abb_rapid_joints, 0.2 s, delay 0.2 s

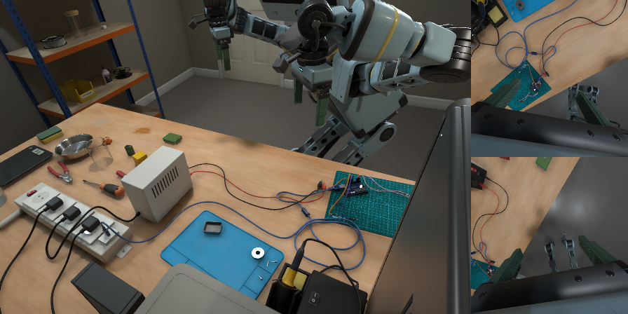R joints 148 1 -73 65 -74 115 -109, 498 25 301, 0 0 -100, 0 -100 0, 110. L joints 38 118 23 103 125 -106 23, 376 448 293, 0 0 -100, 0 -100 0, 110. Torso joints 295. Camera 677 1013 649, -14 -77 -62, -96 25 -10
T_ROB_R: MoveAbsJ [148.1,0.6,-72.7,64.9,-74.0,114.9,-108.5], vmax, fine, tool0;
T_ROB_R: g_MoveTo 110.0;
T_ROB_L: MoveAbsJ [37.7,118.5,22.5,103.0,125.1,-106.1,23.0], vmax, fine, tool0;
T_ROB_L: g_MoveTo 110.0;
Set_torso [294.7];

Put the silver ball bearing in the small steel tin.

T_ROB_R: MoveAbsJ [148.1,0.5,-72.7,64.8,-74.1,114.9,-108.6], vmax, fine, tool0;
T_ROB_L: MoveAbsJ [34.6,121.0,17.3,98.5,123.5,-99.8,16.9], vmax, fine, tool0;
T_ROB_L: g_MoveTo 98.0;
